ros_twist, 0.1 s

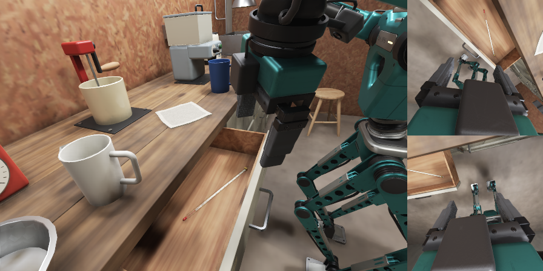R 403 72 338, 0 0 -100, 0 -100 0, 94. L 354 532 315, 16 -19 -97, 56 -79 25, 94. Camera 311 781 462, 40 -75 -52, -90 -43 -8

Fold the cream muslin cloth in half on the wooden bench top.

right_twist: {linear: {x: 0.000, y: 0.000, z: 0.000}, angular: {x: 0.00, y: 0.00, z: 0.00}}
right_gripper: {position: 0.094}
left_twist: {linear: {x: 0.145, y: -0.053, z: -0.161}, angular: {x: -0.26, y: 0.09, z: 0.47}}
left_gripper: {position: 0.094}
